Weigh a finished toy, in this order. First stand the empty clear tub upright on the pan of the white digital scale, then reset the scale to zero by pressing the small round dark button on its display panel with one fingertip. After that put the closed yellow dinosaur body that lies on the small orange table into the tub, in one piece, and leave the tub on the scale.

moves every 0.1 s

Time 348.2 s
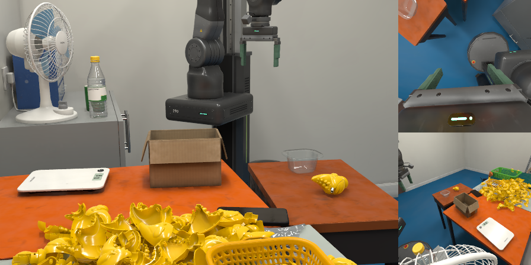C513 R556536653500600500416500554110e518420714

R499500500
R501502493500501500500
R504505482500503500500
R508511468500506500500
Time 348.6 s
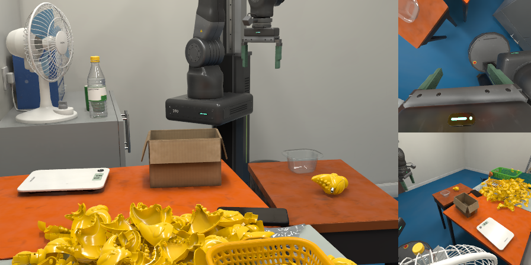C513 R557538648500600500418500557110e521420711

R511518458500509500500
R512523452500512500500
R512525451500514500500
R511525452499516500500
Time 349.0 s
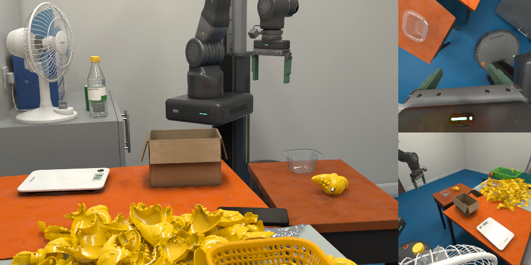C513 R563548627499600501430499571110e534426692

R511525453499517500500
R511526454499517499500
R511527453499517499500
R512527454499516500500
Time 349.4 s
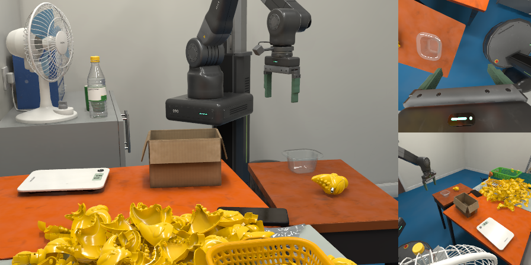C513 R568560606500600501450499587110e544437673

R513527454499516500500
R513528454499515500500
R511529454499513500500
R510530456499510500500
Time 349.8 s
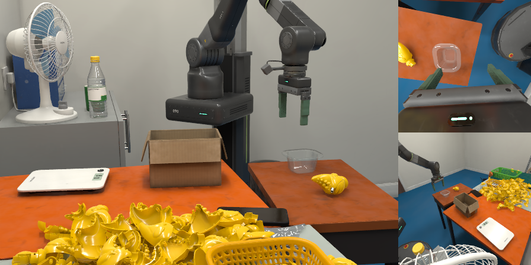C513 R573573586499600501469499595110e551452656

R509531459499507499500
R508528468499504499500
R506523479
R504514490
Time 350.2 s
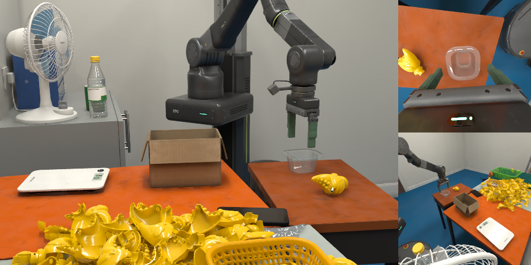C513 R576584574500600501474499597110e555467644

R501505497
hold
hold
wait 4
R500498501
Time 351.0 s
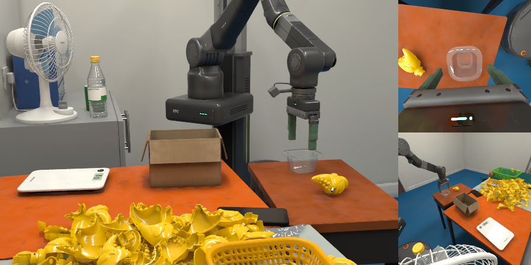C513 R576585573500600500474500597110e556468643

hold
hold
R500501502
R500508502500502500500
